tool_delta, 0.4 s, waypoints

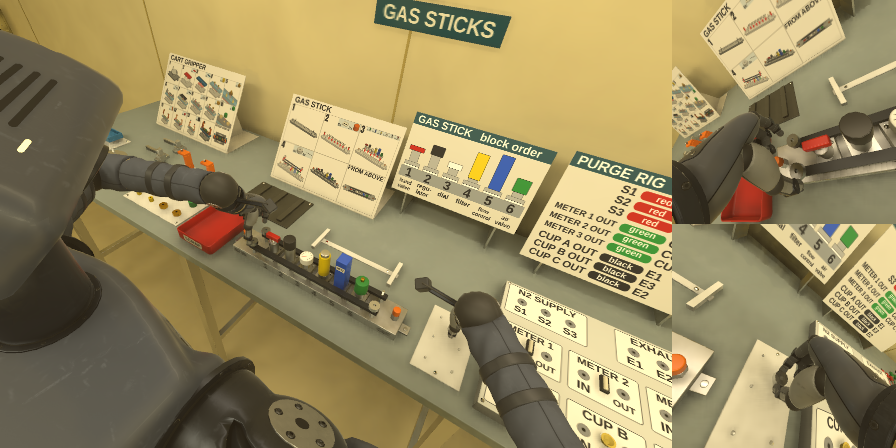R 317 634 388, 0 100 0, 60 0 80, 8, tips 15 30 124, 16 62 125, 6 44 67, -10 40 59, -21 40 54. L -162 594 630, 0 100 0, -27 0 -96, 51, tips 15 -2 124, 15 -92 126, 6 -43 74, -10 -40 66, -22 -39 59. Base. Camera 1520, 5 66 75, 100 -8 0

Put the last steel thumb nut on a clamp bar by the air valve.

R594483464500500515492t505525490i504474489m500501496r500501498l500501498 L500500500500500501499t500500500i500500500m500500500r500500500l500500500 B500500500
